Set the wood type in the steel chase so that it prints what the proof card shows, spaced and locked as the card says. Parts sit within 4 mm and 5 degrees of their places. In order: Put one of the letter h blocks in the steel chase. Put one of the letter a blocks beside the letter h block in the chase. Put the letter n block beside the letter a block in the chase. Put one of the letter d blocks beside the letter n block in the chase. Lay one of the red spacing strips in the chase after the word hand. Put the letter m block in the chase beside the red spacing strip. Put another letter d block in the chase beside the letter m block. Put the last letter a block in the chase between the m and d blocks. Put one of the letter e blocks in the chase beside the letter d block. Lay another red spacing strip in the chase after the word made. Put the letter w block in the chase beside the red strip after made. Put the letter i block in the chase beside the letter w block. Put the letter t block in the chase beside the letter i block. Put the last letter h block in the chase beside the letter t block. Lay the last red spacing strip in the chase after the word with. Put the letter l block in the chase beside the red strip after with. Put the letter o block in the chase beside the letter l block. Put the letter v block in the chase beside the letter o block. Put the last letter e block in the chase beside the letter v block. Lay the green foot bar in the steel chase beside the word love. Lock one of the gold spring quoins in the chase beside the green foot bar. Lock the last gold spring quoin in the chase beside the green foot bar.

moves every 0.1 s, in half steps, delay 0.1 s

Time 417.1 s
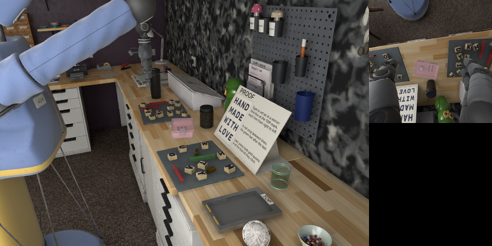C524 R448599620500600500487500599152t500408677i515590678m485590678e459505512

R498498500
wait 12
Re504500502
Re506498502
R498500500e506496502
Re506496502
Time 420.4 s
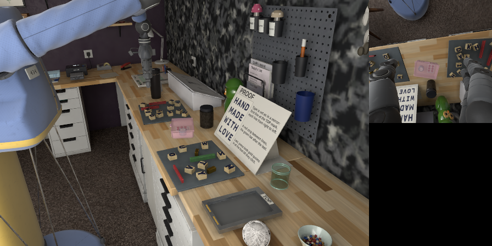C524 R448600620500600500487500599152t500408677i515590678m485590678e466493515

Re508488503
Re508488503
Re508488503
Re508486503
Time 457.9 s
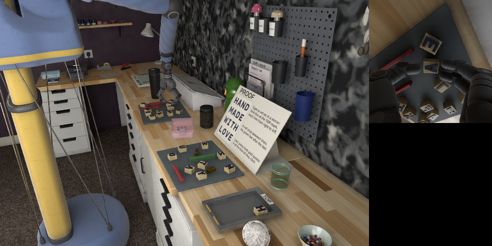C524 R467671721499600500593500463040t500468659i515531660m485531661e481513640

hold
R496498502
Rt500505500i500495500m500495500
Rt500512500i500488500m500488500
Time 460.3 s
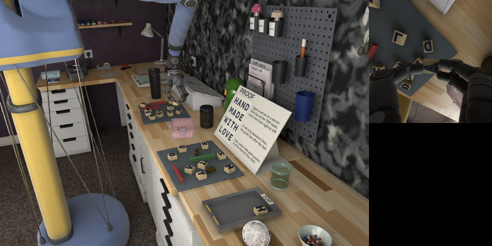C524 R483652671500600501575500434028t500475658i515525659m485525660e505496590

R539482383498532500500e519484388
R537482383498532500500e513484389
R537482383498532500500e509484381
R535482381498532500500e502486377
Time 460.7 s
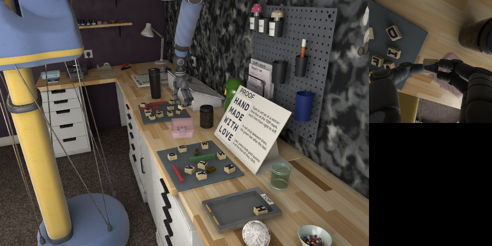C524 R491649648500600500559500419028t500475658i515525659m485525660e508493570

R535480383500532500500e496482376
R537480383500532500500
R539482383498532500500
R541484384498532500500
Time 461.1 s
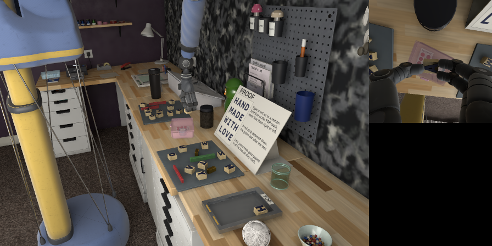C524 R500646622500600501537501407028t500475658i515525659m485525660e507489542

R541486384498534500500e473488386
R539488383500534500500e470484394
R539492383500532500500e466488398
R539494383498530500500
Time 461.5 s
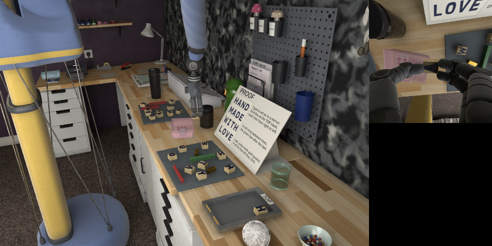C524 R509644595500600501512501401028t500475658i515525659m485525660e501485517

R539496383498532500500
R537502383500532500500e446528398
R537504381500532498500e435544393
R534506375498532498500e439530406
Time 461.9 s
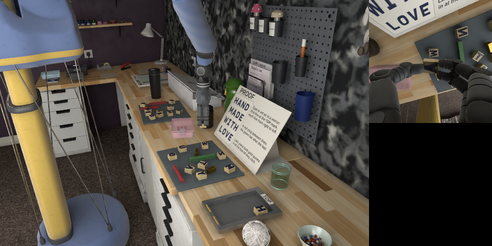C524 R518644569499600501487500401028t500475658i515525659m485525660e491487493

R537508379498532500500e453510431
R539510385500532500500e460502445
R537514385500534498500e462502451
R535514385498532498500
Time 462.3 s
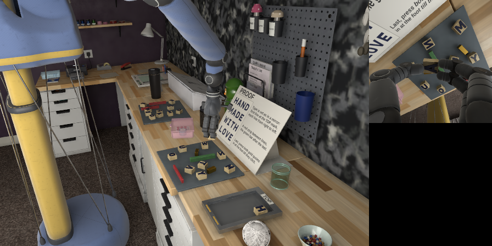C524 R528647539499600501460500408028t500475658i515525659m485525660e477490473

R537512383498532498500
R537510381500532498500
R537510381500532498500
R539508385500532498500t500509495m500493498e485504485
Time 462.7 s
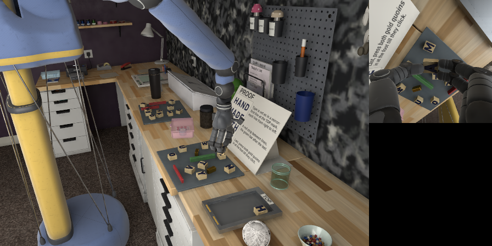C524 R537650512500600501439500421028t500475658i515525659m485525660e469491465

R537508383498532500500e496504496
R535508383498532500500
R537510383498532498500
R539512383498534498500
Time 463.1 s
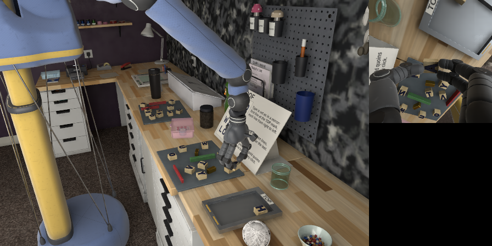C524 R544653489499600500423499436028t500475658i515526660m485525660e468492463

R539514385500534498500
R535518389500532498500
R529524407498528498500
R523530434498524498500
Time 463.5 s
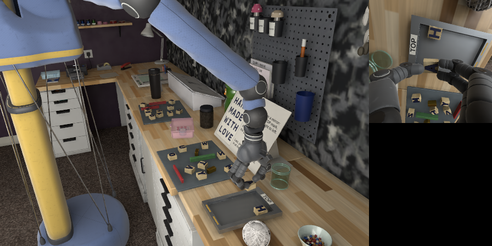C524 R553658464499600501409500458028t500475658i515526660m485525660e469497465

R511530465498516498500
R501524488498510498500
R496512498e514520521
R496502502
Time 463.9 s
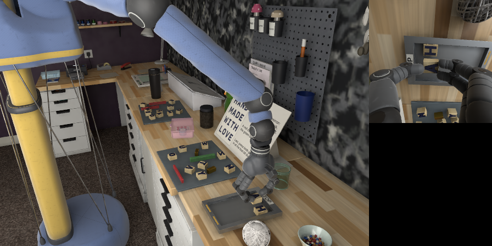C524 R555665456499600500405500468028t500475658i515526660m485525660e472504470

hold
hold
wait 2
R498496502
R498494504
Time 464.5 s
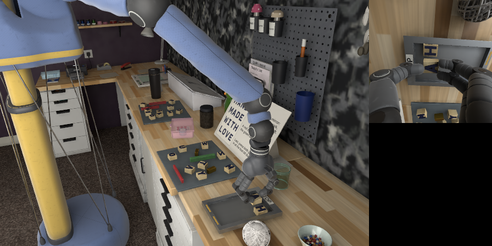C524 R556665457500600500405500468028t500475658i515526660m485525660e472503470

hold
hold
hold
R496506500
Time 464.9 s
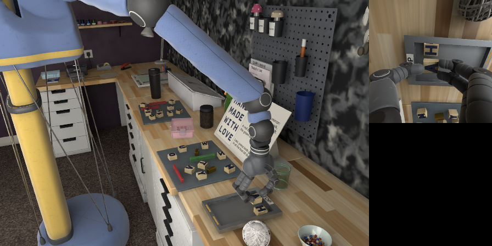C524 R556665457500600500405500468028t500475658i515526660m485525660e472503470

R496518500
R498520498
R498516496
R498510494
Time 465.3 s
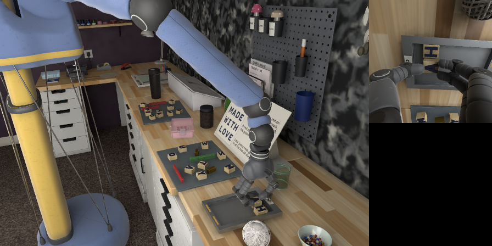C524 R556669456500600500405500468028t500475658i515526660m485525660e473507473

R498506496t500506497i500495499m500494498
R498500498t500502499i500498499m500498499
Rt500499500i500501500m500501500
Rt500498500i500503500m500502500
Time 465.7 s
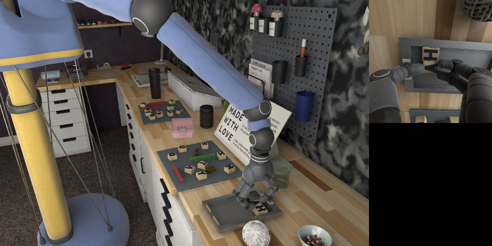C524 R556671456500600500405500468028t500475658i515526660m485526660e474508473

Rt500496500i500504500m500504500
Ri500502500m500503500
hold
Rt500498501
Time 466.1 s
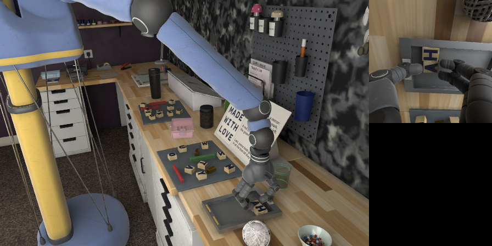C524 R556671456500600500405500468036t500470658i515529660m485529660e474508473

hold
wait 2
R496478500
R496460504
R492448523
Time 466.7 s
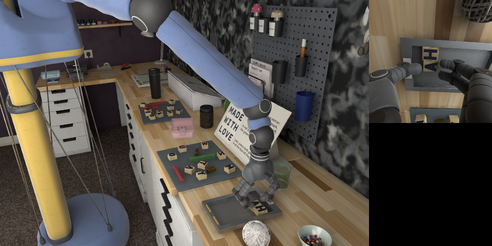C524 R556668455500600500405500468036t500470659i515529660m485529660e473507473

R484446547500498500500t500498500i500502500m500502500
R478456580500488500500
R476472604500476500500i500502500
R473482612500460502500e515488513
